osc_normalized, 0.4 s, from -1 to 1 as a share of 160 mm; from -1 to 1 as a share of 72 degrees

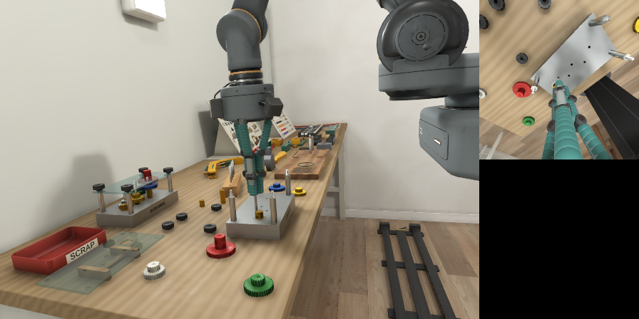R 461 65 885, 0 0 -100, 0 -100 0, 3. Base. Camera 268 638 1062, 35 -92 -19, -94 -34 -8

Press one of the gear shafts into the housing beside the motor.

[0.000, 0.000, -0.022, 0.000, 0.000, 0.000, 1.00, 0.000, 0.000, 0.000]
